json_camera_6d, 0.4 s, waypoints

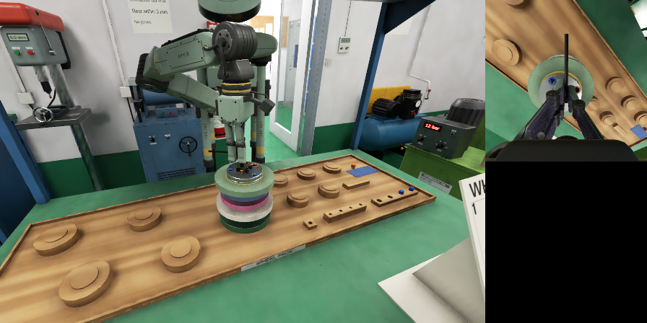R -10 -17 546, 2 89 45, 40 -42 81, 4. Base. Camera 418, -1 -89 -45
{"arm": {"position": [-0.010, -0.017, 0.546], "rotation": [-0.915, -0.167, 0.367, 0.402, -0.421, 0.813], "gripper": 0.004}, "base": [0.000, 0.000, 0.000]}

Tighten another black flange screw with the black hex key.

{"arm": {"position": [-0.010, -0.019, 0.544], "rotation": [-0.912, -0.173, 0.373, 0.411, -0.422, 0.808], "gripper": 0.000}, "base": [0.000, 0.000, -0.001]}
